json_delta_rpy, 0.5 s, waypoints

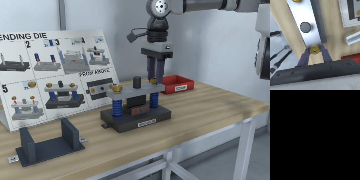R 614 35 850, 0 0 -100, 100 -7 0, 38. Base. Camera 1 538 1061, 78 -54 -31, -56 -83 2

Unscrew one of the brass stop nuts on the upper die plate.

{"arm": {"rotation": {"roll": 0.0, "pitch": 0.0, "yaw": -6.5}, "grip": 0.15}, "base": {"forward": -0.1, "left": 0.0, "turn_left": 0.0}}
